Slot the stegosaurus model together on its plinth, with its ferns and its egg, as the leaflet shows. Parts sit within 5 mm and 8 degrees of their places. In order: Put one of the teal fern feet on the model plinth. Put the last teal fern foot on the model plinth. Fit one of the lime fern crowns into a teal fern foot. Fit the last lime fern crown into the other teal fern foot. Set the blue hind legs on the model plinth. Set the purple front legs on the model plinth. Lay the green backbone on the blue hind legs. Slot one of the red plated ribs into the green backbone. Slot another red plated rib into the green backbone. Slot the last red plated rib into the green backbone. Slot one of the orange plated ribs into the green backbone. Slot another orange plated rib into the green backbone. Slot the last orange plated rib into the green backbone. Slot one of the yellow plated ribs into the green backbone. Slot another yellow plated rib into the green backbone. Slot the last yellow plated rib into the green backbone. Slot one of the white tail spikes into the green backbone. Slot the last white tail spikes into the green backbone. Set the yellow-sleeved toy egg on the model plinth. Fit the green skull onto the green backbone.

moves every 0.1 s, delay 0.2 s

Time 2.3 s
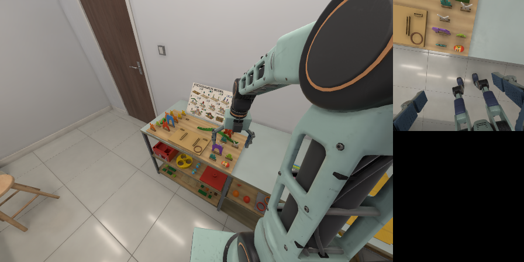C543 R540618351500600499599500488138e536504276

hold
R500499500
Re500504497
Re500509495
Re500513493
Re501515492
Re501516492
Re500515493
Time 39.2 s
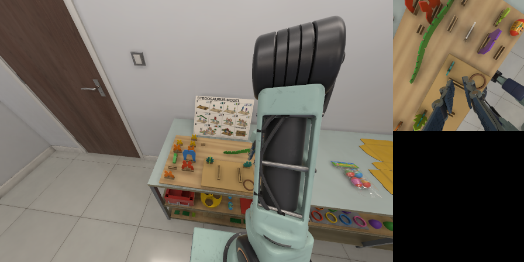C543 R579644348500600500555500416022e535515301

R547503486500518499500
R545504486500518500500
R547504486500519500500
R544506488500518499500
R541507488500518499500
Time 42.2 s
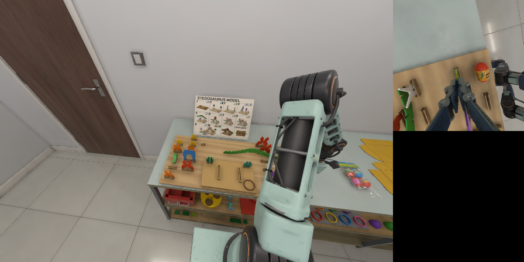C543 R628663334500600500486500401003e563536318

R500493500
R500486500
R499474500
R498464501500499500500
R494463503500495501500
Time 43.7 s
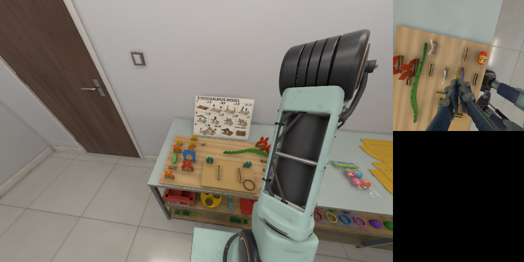C543 R611634341500600500539500408003e547517302

R478497510499483501500
R478498510500482500500
R478498510500482500500
R477500509500483501500
R477501510500483501500
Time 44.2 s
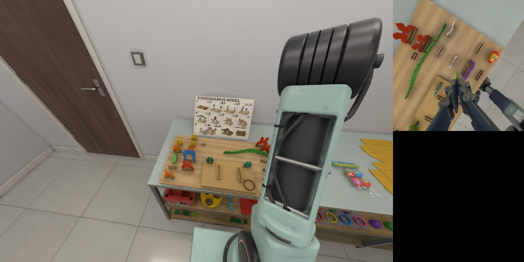C543 R599632346500600499567500425003e543514299

R478502510500482500500
R479503509500482500500
R479504509500482500500
R480505509500483500500
R480506508500483500500
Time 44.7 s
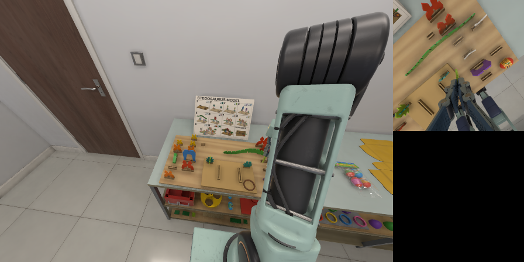C543 R587633351500600499588500452003e540513297

R481507508500482500500
R483509507500483500500
R485511506500484501500
R489511505500489501500
R494510503
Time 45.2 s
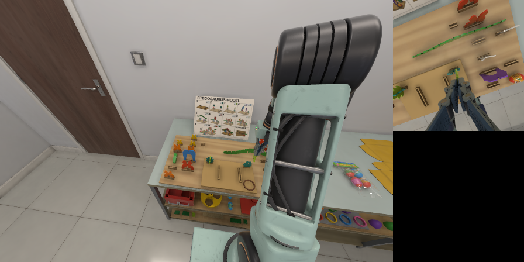C543 R577638355500600499598500482003e539514299

hold
hold
hold
R500500500
hold
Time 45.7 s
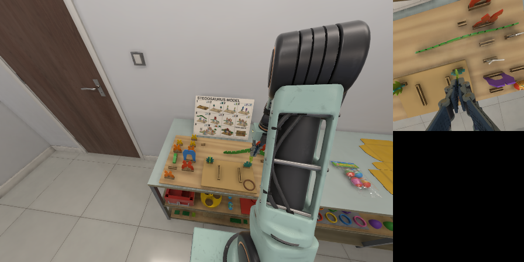C543 R576640356499600499599500485003e539515300

R499501501500499499500
R499502501
R499503501501500499500
R499504500
R499505500
R500505500
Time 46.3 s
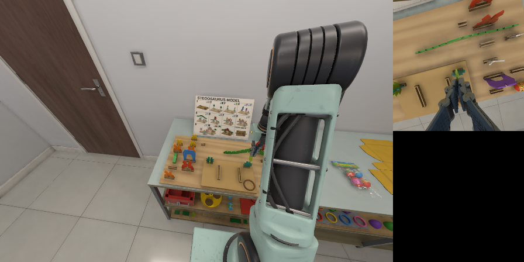C543 R575642357501600500599499486003e538515300

R500505500
R500506500
R500506500
R500505500
R500505500
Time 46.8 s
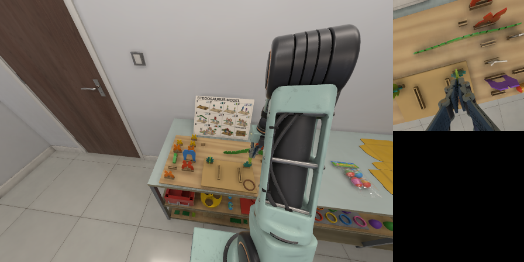C543 R575645357501600500599499486003e539516302

R500506500
R500506500e497503504
R500505499
R500505499
R500505500
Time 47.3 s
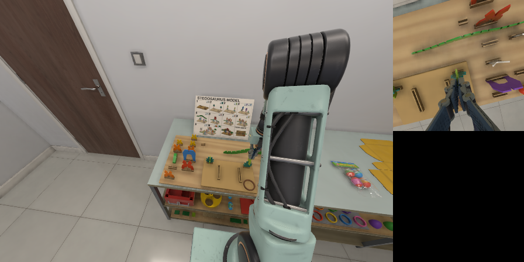C543 R575648356501600500599499486003e538517304

R500505501
R500505501
R500505500
R500506500
R500506500
